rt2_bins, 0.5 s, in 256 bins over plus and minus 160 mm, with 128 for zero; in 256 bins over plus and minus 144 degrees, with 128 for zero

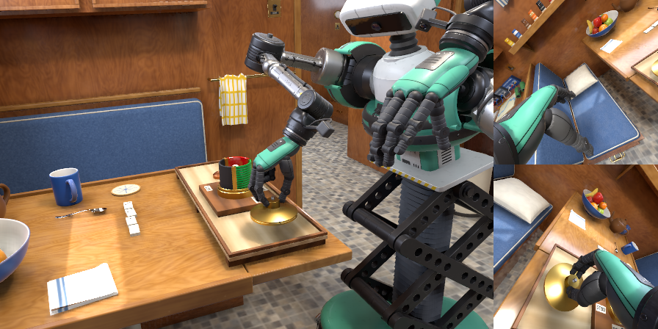R 483 73 110, 0 0 -100, 99 -14 0, 22, tips 15 28 124, 24 65 125, 6 64 125, -9 40 60, -21 40 54. L 410 400 300, 0 0 -100, -100 0 0, 96, tips 15 12 123, 21 -106 124, 4 -106 125, -13 -107 122, -28 -104 102. Base. Camera 807 832 471, -31 -89 -32, -94 35 -5

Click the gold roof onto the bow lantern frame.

0 128 121 134 128 128 130 236 128 128 128 128 128 128 128 128 128 127 128 126 128 129 126 128 128 128 128 128 128 0 128 128 128 128 128 128 128 128 128 128 128 128 128 128 128 128 128 128
